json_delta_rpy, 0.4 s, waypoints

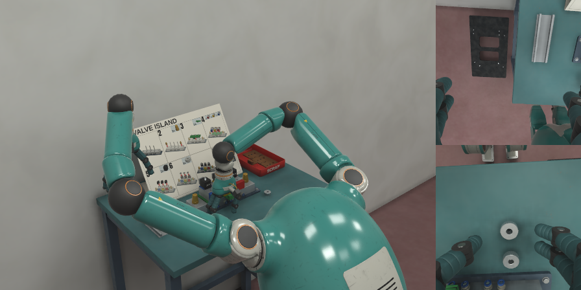R 384 49 49, 0 1 -100, 0 100 1, 62, tips 0 -40 146, 12 39 146, -12 39 147. L 470 346 261, 0 0 -100, 0 -100 0, 126, tips 0 75 145, 12 -74 147, -12 -74 147. Base. Camera -750 920 1007, 72 -54 -44, -61 -79 -3

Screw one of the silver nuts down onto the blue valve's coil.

{"right": {"position": {"x": 0.1, "y": 0.0, "z": -27.5}, "grip": 0.36, "thumb": {"thumb_x": 0.0, "thumb_y": 8.6, "thumb_z": 0.0}, "index": {"index_x": 0.0, "index_y": -8.5, "index_z": 0.0}, "middle": {"middle_x": 0.0, "middle_y": -8.5, "middle_z": 0.0}}, "left": {"position": {"x": 0.1, "y": 0.0, "z": -0.1}}, "base": {"forward": 0.1, "left": 0.0, "turn_left": 0.0}}
